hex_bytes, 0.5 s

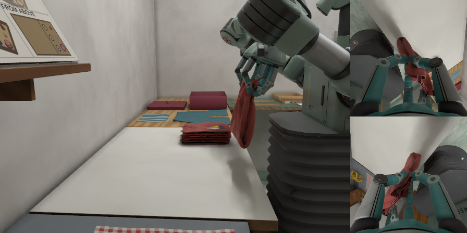R 242 104 1026, -35 94 -5, 93 34 -11, 3, tips 0 -11 144, 6 4 142, -8 7 144. L 230 104 872, -33 94 11, -94 -34 5, 4, tips 0 10 144, 8 -4 143, -8 -6 144. Base. Camera 368, 0 20 98, 100 2 0

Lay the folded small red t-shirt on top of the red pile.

80E7FF8007FF7F8803F458008008008008008008008008007F2801801800800800F368008008008008008008008008008360A282E
